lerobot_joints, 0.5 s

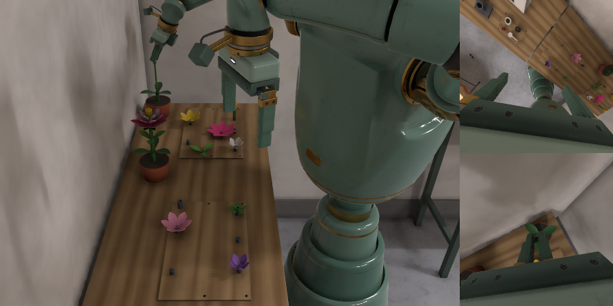R joints 72 104 -90 83 -105 53 9, 311 -742 227, 32 -28 -91, -65 -76 0, 11. L joints 137 37 -111 98 160 -112 93, 436 180 487, 0 0 -100, 0 -100 0, 110. Torso joints 382. Base. Camera 736 739 858, -36 -74 -56, -90 43 1
{"right_j1.pos": 71.6, "right_j2.pos": 104.2, "right_j3.pos": -89.6, "right_j4.pos": 82.6, "right_j5.pos": -105.2, "right_j6.pos": 52.6, "right_j7.pos": 9.4, "right_grip.pos": 10, "left_j1.pos": 137.5, "left_j2.pos": 36.5, "left_j3.pos": -110.6, "left_j4.pos": 98.3, "left_j5.pos": 160.3, "left_j6.pos": -112.4, "left_j7.pos": 93.0, "left_grip.pos": 100, "t1.pos": 382.3, "forward.pos": 0.0, "left.pos": 0.0, "turn_left.pos": 0.0}

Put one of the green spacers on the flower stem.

{"right_j1.pos": 69.3, "right_j2.pos": 99.5, "right_j3.pos": -97.4, "right_j4.pos": 78.5, "right_j5.pos": -100.3, "right_j6.pos": 40.9, "right_j7.pos": 13.9, "right_grip.pos": 6, "left_j1.pos": 137.5, "left_j2.pos": 36.5, "left_j3.pos": -110.6, "left_j4.pos": 98.3, "left_j5.pos": 160.3, "left_j6.pos": -112.4, "left_j7.pos": 93.0, "left_grip.pos": 100, "t1.pos": 382.3, "forward.pos": 0.0, "left.pos": 0.0, "turn_left.pos": 0.0}
